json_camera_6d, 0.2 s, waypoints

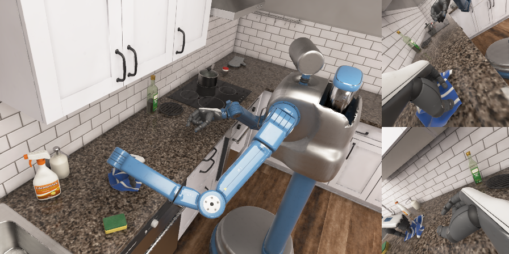R 13 -1 1690, -63 68 -37, -76 -44 49, 18, tips 21 39 177, 30 95 178, 1 61 105, -16 57 94, -31 56 85. L -279 274 1474, -10 81 58, -27 54 -80, 23, tips 22 -36 176, 22 -98 178, 9 -62 103, -14 -58 89, -30 -55 83. Camera 2037, 11 -82 -56
{"right": {"position": [0.013, -0.001, 1.690], "rotation": [-0.172, -0.583, -0.794, -0.756, -0.438, 0.486], "gripper": 0.018, "thumb": [0.021, 0.039, 0.177], "index": [0.030, 0.095, 0.178], "middle": [0.001, 0.061, 0.105], "ring": [-0.016, 0.057, 0.094], "little": [-0.031, 0.056, 0.085]}, "left": {"position": [-0.279, 0.274, 1.474], "rotation": [0.958, 0.236, -0.162, -0.268, 0.539, -0.799], "gripper": 0.023, "thumb": [0.022, -0.036, 0.176], "index": [0.022, -0.098, 0.178], "middle": [0.009, -0.062, 0.103], "ring": [-0.014, -0.058, 0.089], "little": [-0.030, -0.055, 0.083]}}

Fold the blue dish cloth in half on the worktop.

{"right": {"position": [0.013, -0.001, 1.690], "rotation": [-0.172, -0.583, -0.794, -0.756, -0.438, 0.486], "gripper": 0.018, "thumb": [0.022, 0.038, 0.177], "index": [0.028, 0.094, 0.178], "middle": [0.001, 0.062, 0.106], "ring": [-0.016, 0.057, 0.094], "little": [-0.030, 0.055, 0.084]}, "left": {"position": [-0.279, 0.270, 1.479], "rotation": [0.962, 0.233, -0.143, -0.251, 0.547, -0.798], "gripper": 0.026, "thumb": [0.022, -0.034, 0.176], "index": [0.022, -0.100, 0.178], "middle": [0.009, -0.062, 0.105], "ring": [-0.014, -0.057, 0.092], "little": [-0.030, -0.055, 0.085]}}
